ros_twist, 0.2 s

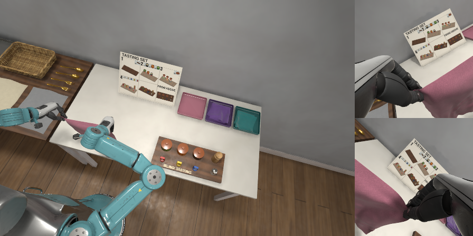R 489 -128 1130, 6 0 -100, 100 1 6, 0, tips 17 40 126, 22 49 125, 7 45 125. L 485 117 1130, 5 -30 -95, -100 -1 -6, 0, tips 15 -40 125, 21 -51 126, 5 -46 123. Base. Camera 171 -463 2051, 46 3 -89, 25 -96 10

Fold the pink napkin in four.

right_twist: {linear: {x: -0.074, y: -0.007, z: -0.077}, angular: {x: -0.03, y: 0.18, z: 0.00}}
right_gripper: {position: 0.001}
right_thumb: {thumb_x: 0.000, thumb_y: 0.000, thumb_z: 0.000}
right_index: {index_x: 0.000, index_y: 0.000, index_z: 0.000}
right_middle: {middle_x: 0.000, middle_y: 0.000, middle_z: 0.000}
left_twist: {linear: {x: -0.069, y: 0.004, z: -0.075}, angular: {x: -0.04, y: 0.17, z: 0.01}}
left_gripper: {position: 0.000}
left_thumb: {thumb_x: 0.000, thumb_y: 0.000, thumb_z: 0.000}
left_index: {index_x: 0.000, index_y: 0.000, index_z: 0.000}
left_middle: {middle_x: 0.000, middle_y: 0.000, middle_z: 0.000}
cmd_vel: {linear: {x: 0.000, y: 0.000}, angular: {z: 0.00}}
